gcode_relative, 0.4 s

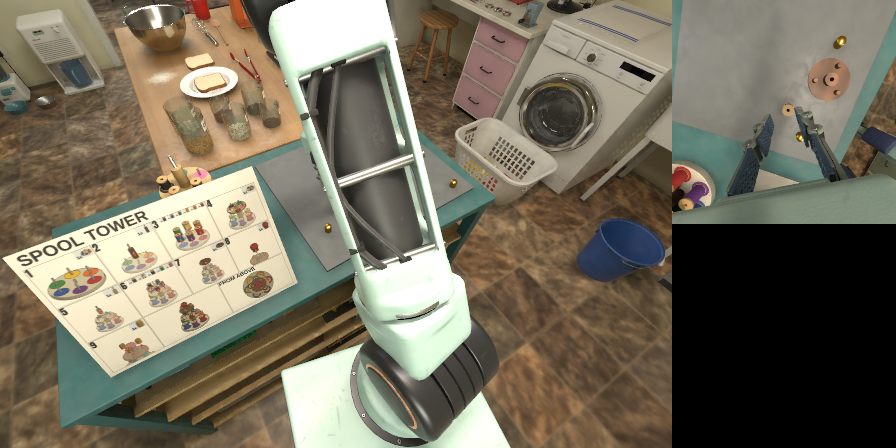R 510 -45 119, 12 -12 -99, -68 -73 1, 40. Base. Head -18 54. Camera -11 112 696, 56 -18 -81, -30 -95 0

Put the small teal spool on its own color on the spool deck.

G91 G1 X-2.9 Y-6.1 Z-36.4 A0.0 B-0.1 C0.5 S39.7
